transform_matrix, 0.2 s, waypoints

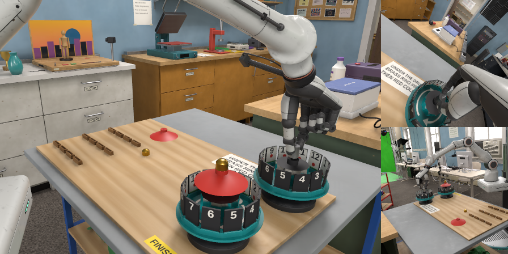R 809 79 166, -2 0 -100, 91 42 -2, 12, tips 21 43 176, 22 89 177, 10 63 99, -14 59 88, -31 58 79. Base. Camera 335 -515 465, 29 89 -34, 95 -31 2
matrix: -0.415 0.909 -0.021 0.809 0.910 0.416 0.003 0.079 0.011 -0.018 -1.000 0.166; gripper: 0.012; thumb: 0.021 0.043 0.176; index: 0.022 0.089 0.177; middle: 0.010 0.063 0.099; ring: -0.014 0.059 0.088; little: -0.031 0.058 0.079
base: 0.000 0.000 0.000

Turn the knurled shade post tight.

matrix: -0.415 0.909 -0.021 0.810 0.910 0.415 0.002 0.079 0.011 -0.019 -1.000 0.166; thumb: 0.011 0.044 0.176; index: 0.032 0.089 0.177; middle: 0.010 0.063 0.098; little: -0.030 0.058 0.079
